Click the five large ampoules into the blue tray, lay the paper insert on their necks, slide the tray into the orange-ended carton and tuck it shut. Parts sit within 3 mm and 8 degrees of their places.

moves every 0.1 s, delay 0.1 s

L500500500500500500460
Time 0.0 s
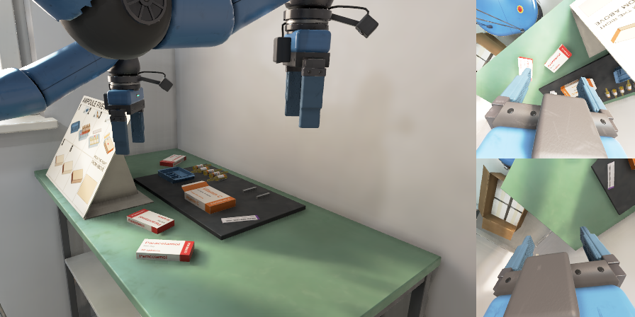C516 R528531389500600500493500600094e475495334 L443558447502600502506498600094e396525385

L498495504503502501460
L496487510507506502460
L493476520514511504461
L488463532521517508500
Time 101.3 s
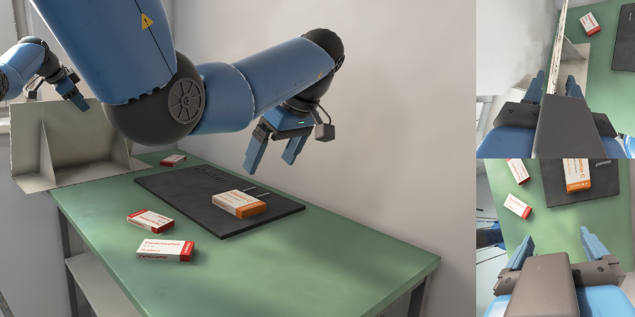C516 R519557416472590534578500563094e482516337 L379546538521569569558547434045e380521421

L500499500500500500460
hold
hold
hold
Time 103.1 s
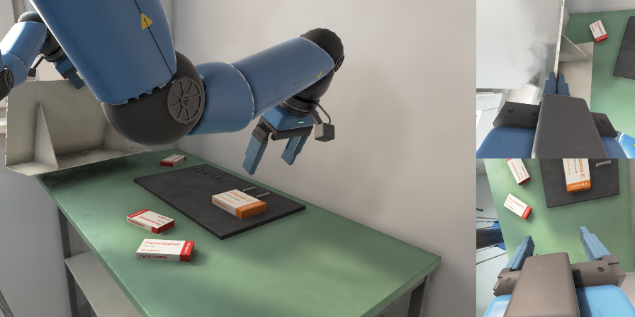C516 R519557416472590534578500563094e482516337 L378531539512570571566548442007e381520423

L521499473500482499500
L517499476501482499500
L515500478501482500500
L514500479500482500500
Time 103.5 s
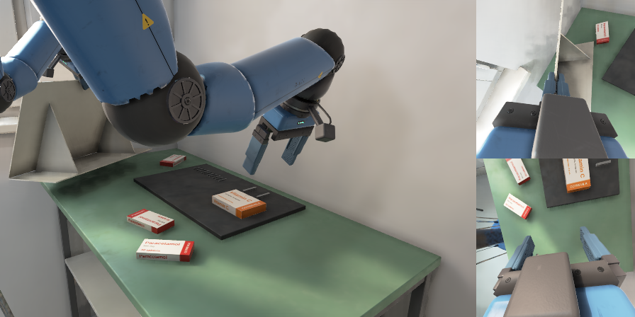C516 R519558416472590534578500563094e482516337 L387530527492570571580547462007e387523413

L512499481501482500500
L510499483501482500500
L508499486500482500500
L507499488500482500500
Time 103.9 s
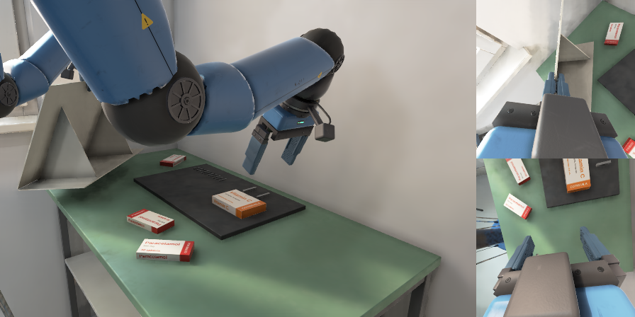C516 R519557416472590534578500563094e482516337 L393531518470570565587547490007e392524411

L506499488500483500500
L504499489501482500500
L503499491501482500500
L503499492500482500500
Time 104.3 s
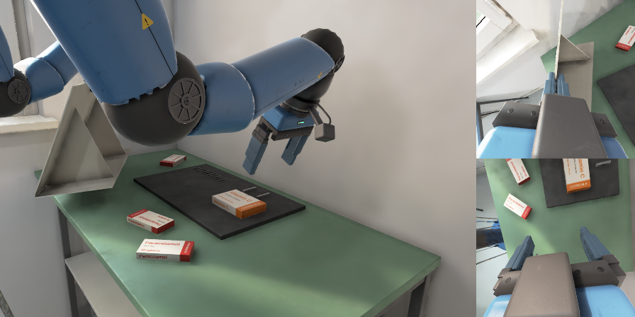C516 R519557416472590534578500563094e482516337 L396531514455570556588547511007e396523413

L502500493500483500500
L500501494500484501500
L499501495500484501500
L499502497500485500500
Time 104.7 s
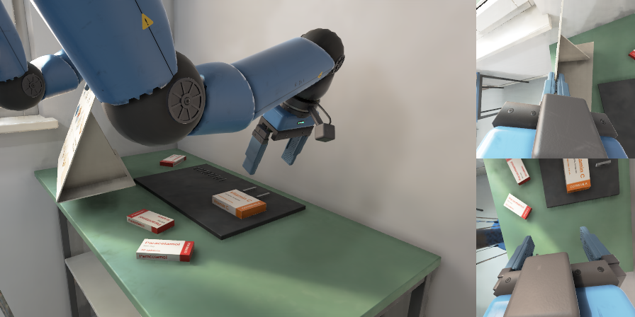C516 R519558416472590534578500563094e482516337 L397531511442570542581547534007e400520419

L499505498500487500500
L498508498500489501500
L499512498500492501500
L501517499500496501500
